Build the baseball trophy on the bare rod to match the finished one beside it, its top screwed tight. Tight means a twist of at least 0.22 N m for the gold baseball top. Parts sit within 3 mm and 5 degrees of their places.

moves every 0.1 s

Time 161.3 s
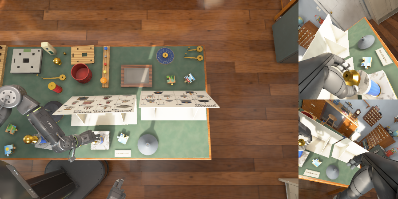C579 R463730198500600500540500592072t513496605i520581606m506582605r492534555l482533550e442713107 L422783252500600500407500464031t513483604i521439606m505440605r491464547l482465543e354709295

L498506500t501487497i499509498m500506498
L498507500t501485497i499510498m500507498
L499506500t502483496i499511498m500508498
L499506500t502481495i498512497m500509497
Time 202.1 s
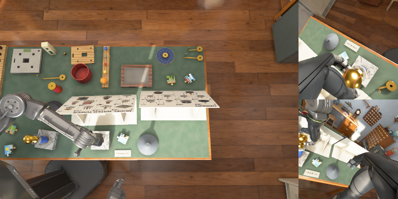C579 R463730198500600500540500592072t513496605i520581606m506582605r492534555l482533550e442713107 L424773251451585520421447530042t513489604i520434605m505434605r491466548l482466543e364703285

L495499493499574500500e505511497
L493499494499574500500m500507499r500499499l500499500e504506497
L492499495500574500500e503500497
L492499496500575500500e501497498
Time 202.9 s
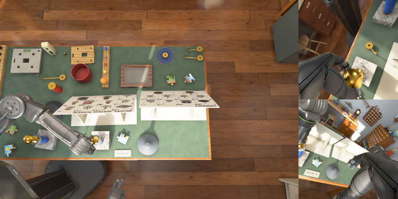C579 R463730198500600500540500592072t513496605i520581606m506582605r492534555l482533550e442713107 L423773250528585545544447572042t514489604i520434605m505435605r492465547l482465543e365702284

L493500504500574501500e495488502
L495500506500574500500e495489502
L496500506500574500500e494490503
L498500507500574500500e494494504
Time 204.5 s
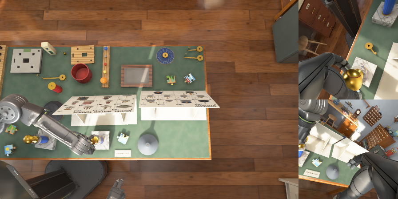C579 R463730198500600500540500592072t513496605i520581606m506582605r492534555l482533550e442712107 L423773250518585550529447580057t513496605i520426605m505426605r492466554l482467547e366693280

L505499499500426499500r500500502l501501502e503506499
L505500500500426499500e501506501
L505500502500426499500l500500501e501502500
L504499503500426499500e499501502
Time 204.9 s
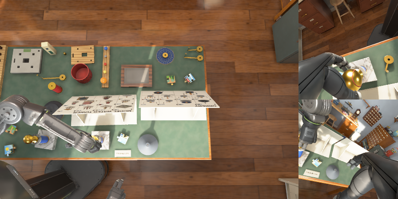C579 R463730198500600500540500592072t513496605i520581606m506582605r492534555l482533550e442712107 L423773250478585549465447577057t512496605i520426605m506426605r492466555l482468549e367694280

L503499504500426499500l500500501e497501504
L502499505499426500500e496501505
L501499506500426500500e494504508
L500499506500426499500l500499501e494500507
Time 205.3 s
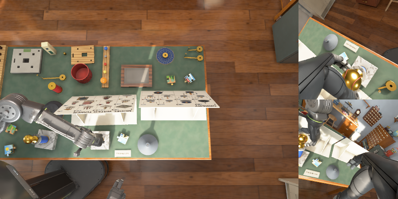C579 R463730198500600500540500592072t513496605i520581606m506582605r492534555l482533550e442713107 L423773251449585515419447523057t512496605i520426605m506426605r492466556l482468550e366694281

L499500506500426499500e493502509
L498499506500426499500
L496499506500426500500e493499507
L495499505500426500500e494497505
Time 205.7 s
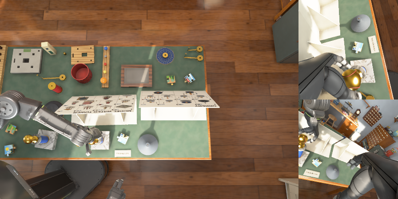C579 R463730198500600500540500592072t513496605i520581606m506582605r492534555l482533550e442712107 L423773251459585466435447445057t512496605i520426605m506426605r492466556l482467550e363694284

L494499504500425500500e495493502
L493499503501425500500e497487497
L492500502501426500500t500498500i500504500m500503500e498495500
L492500500501426500500t500496500i500506500m500505500
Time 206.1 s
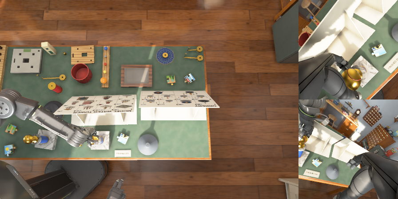C579 R463730198500600500540500592072t513496605i520581606m506582605r492534555l482533550e442713107 L423773251500585447501447415055t513495605i520428605m506427605r492466556l482467550e361691285

L492500499500430500500t500496500i500506500
L494500499500450500500t500496500i500506500m500505500
L496500500500473500500t500496500i500502500m500505500
L498499500t500496500i500499500m500505500
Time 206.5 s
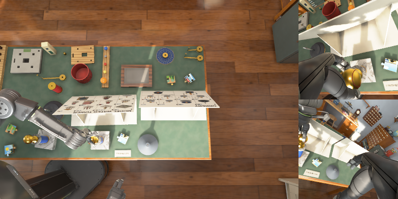C579 R463730198500600500540500592072t513496605i520581606m506582605r492534555l482533550e442712107 L422773251527585455544447427046t513491605i520433605m506432605r492466556l482467550e361690284

Lt500496500m500502500
Lt501496500i499503500m500502499l500500499
Lt501490499i499507500m499506499r500500498l500500498
L499499500500513500500t501483497i499510499m499509497
L501499501500536500500t502480496i499511498m499511497r500500497l501500498e500506503
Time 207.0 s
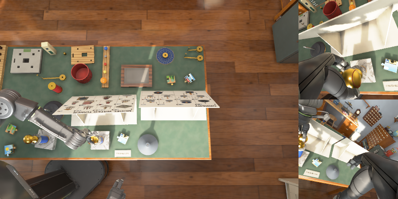C579 R463730198500600500540500592072t513496605i520581606m506582605r492534555l482533550e442712107 L422773251528585455545447428043t512489605i520433605m505433605r492466555l482467549e361690284

L503499501500557500500t501478496i499512498m500512497l501500498
L505498501500569500500m500512497r500500498
L505499499500573500500t500479496r500500498l500500498e502513503
L506499498500574499500i499512498r500500498l500500498
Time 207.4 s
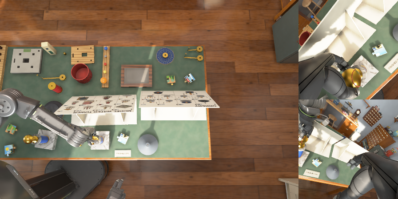C579 R463730198500600500540500592072t513496605i520581606m506582605r492534555l482533550e442712107 L423773251489585448484447417042t513488605i520434605m505434605r492466552l482467547e361694286

L505499497500574499500
L504499496500574499500r500500498l500499498e506517500
L503499495500574500500e507516498
L502499494500575500500e507515497
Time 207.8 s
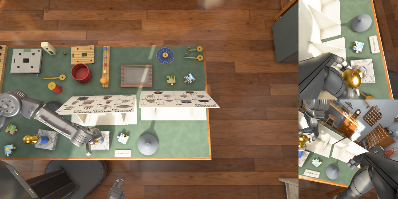C579 R463730198500600500540500592072t513496605i520581606m506582605r492534555l482533550e442713107 L423773251457585470431447451042t512488605i520434605m505434605r492467550l482466545e363699286

L501499493499575500500r500499498l500499499e507513496
L499499493499574500500
L498499493499574499500
L496499494500574499500e504512498
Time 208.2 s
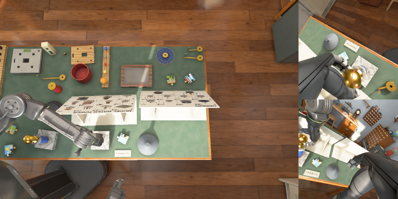C579 R463730198500600500540500592072t513496605i520581606m506582605r492534555l482533550e442713107 L424774250451585519421447530042t512489605i520435605m505435605r492466548l482465543e365704285

L495499494500574500500r499499499l500500499e503510498
L494499495500575500500e505500495
L493499496500575500500e502496497
L493498497499575500500e501491497
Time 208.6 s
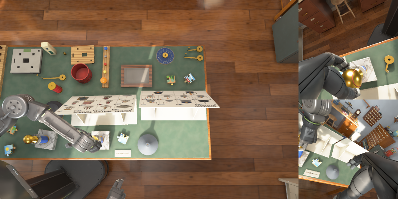C579 R463730198500600500540500592072t513496605i520581606m506582605r492534555l482533550e442713107 L423774250484585550473447580042t513489605i520435605m505435605r491465547l482465543e366705285

L493498499500574501500e500492498
L493498500500574501500e499491499
L493498501500574500500t498477495r500499500e497490501
L493499503500574500500e496484500
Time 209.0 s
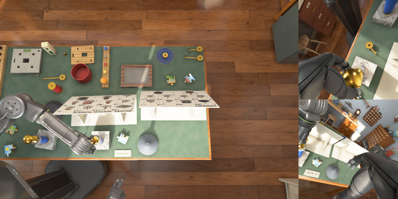C579 R463730198500600500540500592072t513496605i520581606m506582605r492534555l482533550e442713107 L423774250528585545544447573042t514489605i520435605m505435605r491465547l482465543e365702285

L494499504500574501500e495488502
L495499505500574501500e495489502
L497499505500574501500e494491503
L498499506500575500500e493494505
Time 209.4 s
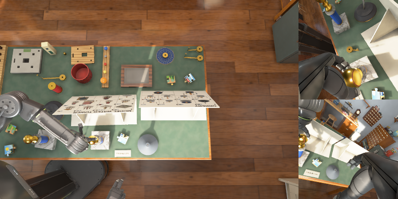C579 R463730198500600500540500592072t513496605i520581606m506582605r492534555l482533550e442713107 L423774250552585507584447513042t514488604i520434605m505434605r491464547l482465542e363698286

L498499505501562500500t499489499i499506500m500506499
L498499503501539500500t501500500i500501500m500501500
L498499500501504500500t501501500i500499500m500499500
L497499497500469500500t500502500i500499500m500499500e505499495
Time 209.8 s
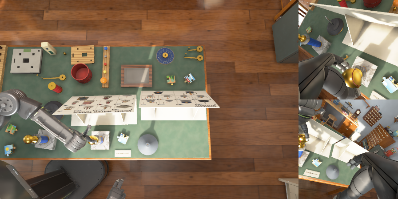C579 R463730198500600500540500592072t513496605i520581606m506582605r492534555l482533550e442713107 L422773250549585481579447470045t514490605i520432605m505433605r491464547l482465542e361697287

L497499495500444500500t500502500i500498500m500498500
L498499494500431500500t500503500i500498500m500498500e509494489
L500500494500427500500t500506500i500493500m500494500r500501503l500501503e510493487
L501500494500426500500i500495500e510492486
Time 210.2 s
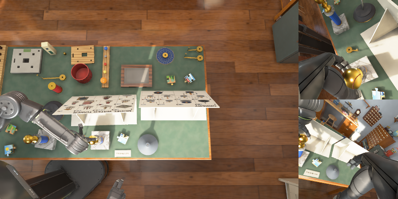C579 R463730198500600500540500592072t513496605i520581606m506582605r492534555l482533550e442712107 L423773250550585518580447529051t514493605i520429605m505430606r491464547l482465543e364695284

L502500495500425500500t499503500r500501506l501502505e509493487
L503499496500426500500r500501504l500500503e508494488
L504498498500426500500r500500503l500500503e506500493
L505499498500426500500r500500502e503502496
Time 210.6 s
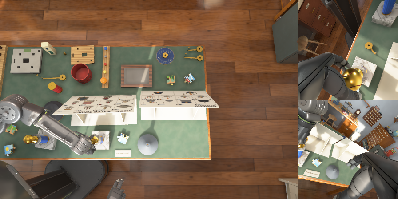C579 R463730198500600500540500592072t513496605i520581606m506582605r492534555l482533550e442712107 L423773250518585550529447580058t513496605i520426605m505426605r491466553l481466548e367693280

L505499499499426499500e502506500
L505500501500426499500l501500501e501503500
L504499502500426499500r500500501e499504503
L503499503500426499500
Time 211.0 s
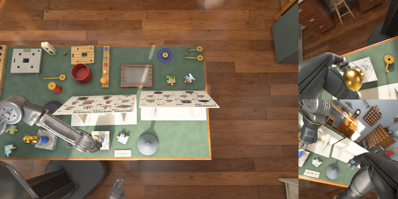C579 R463730198500600500540500592072t513496605i520581606m506582605r492534555l482533550e442712107 L424773250473585546457447573058t513496605i520426605m505426605r491466554l482466549e367694280

L502499504500426500500l500501501e497501504
L502499505500426500500r500501501e496501505
L501499506500426499500e494502508
L500499507500426499500e493502509
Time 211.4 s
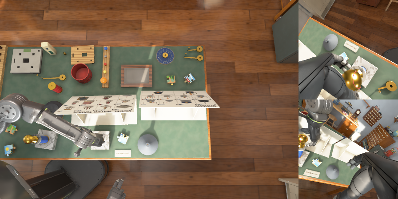C579 R463730198500600500540500592072t513496605i520581606m506582605r492534555l482533550e442713107 L424773251448585509416447514058t513496605i520426605m505426605r491466556l482467550e365695282

L498499507500426499500e492498508
L496500506500426500500e493498507
L495499505500426500500e493499507
L494499504500426500500e494495504
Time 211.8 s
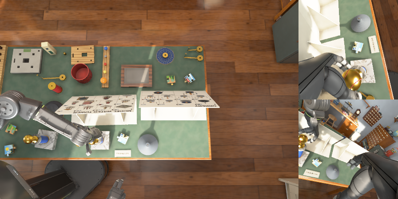C579 R463730198500600500540500592072t513496605i520581606m506582605r492534555l482533550e442712107 L423773251456585470430447452058t513496605i520426605m505426605r491466556l482467550e363694285

L493499504500425500500e496490500
L493499503501425500500
L492499501501426500500t500496500i500505500m501505500
L492499499500426500500
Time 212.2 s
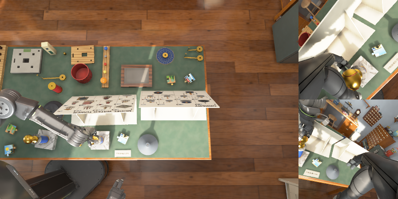C579 R463730198500600500540500592072t513496605i520581606m506582605r492534555l482533550e442712107 L423773251500585447501447415056t513495605i520427605m505427606r491466556l482467550e361690284

L493499499500439500500t500496500i500505500m500505500
L495500499500462500500t500496500i500505500m500505500
Lt500496500i500505500m500505500
Lt500496500i500502500m500501500
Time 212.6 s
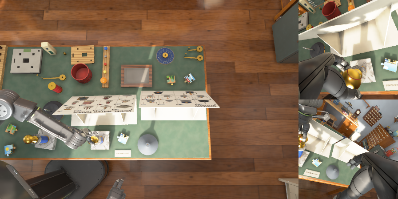C579 R463730198500600500540500592072t513496605i520581606m506582605r492534555l482533550e442712107 L422773251527585455544447427047t513491605i520432605m505432606r491466556l482467550e361688283

Lt500496500i499499500
Lt500496500i499503500m500503499
L499499500500504500500t501487498i499508499m500509498r500500498l501499498
L500499501500524500500t502478496i499514498m499513497
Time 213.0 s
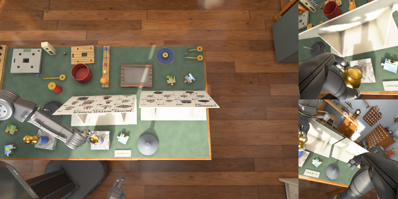C579 R463730198500600500540500592072t513496605i520581606m506582605r492534555l482533550e442712107 L422773251527585455545447428043t513489605i520433605m506432605r491466555l482467550e361688283

L502500501500547500500t502473493i499516497m499516496r500500497
L504501500500564500500l500500498
L505502499500572500500t501472493i498517497m500516496r500500498e502517505
L505503498500574500500r500500498l500500498e503516503
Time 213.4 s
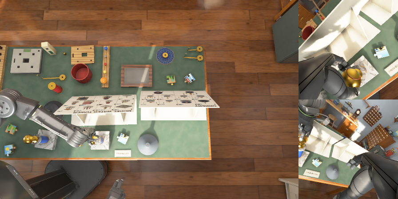C579 R463730198500600500540500592072t513496605i520581606m506582605r492534555l482533550e442712107 L423773251501585447502447415041t514487604i520434605m505434605r492466553l482467547e361692285

L505503497500574500500r500500498l500500498e505517501
L504503495500574499500e506518501
L503503494500574499500t501470492i499514497r500500498l500499498e506518500
L502502493500575499500e507519499
